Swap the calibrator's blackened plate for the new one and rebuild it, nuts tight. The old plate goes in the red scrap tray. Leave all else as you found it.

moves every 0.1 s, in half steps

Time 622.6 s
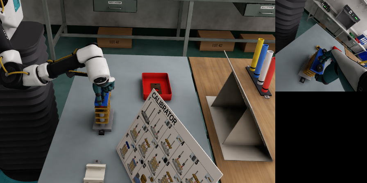C535 R469680492500600501501499600042t515518624i524575626m506575625r490541566l479539560e396648481

hold
hold
Rt500505500i500495500m500495500
R498498501
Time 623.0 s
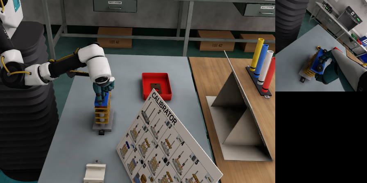C535 R468680492500600500499500600037t515520625i524572626m506572625r490541566l479539560e396648482

Rt500505500i500494500m500495500
Rt500505500i500494500m500495500
Rt500505500i500494500m500495500
Rt500505500i500494500m500495500
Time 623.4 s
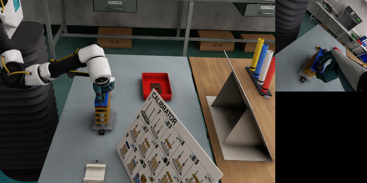C535 R469680492500600500499500600024t515526625i524565626m506566625r490541566l479539560e397648482

Rt500505500i500494500m500495500
Rt500502500i500499500m500500499
Rt502519494i499490497m500491496r500500498l500500499
Rt504537483i497481492m499483491r500500497l500500497
Rt507548472i496474488m499476488l501500497
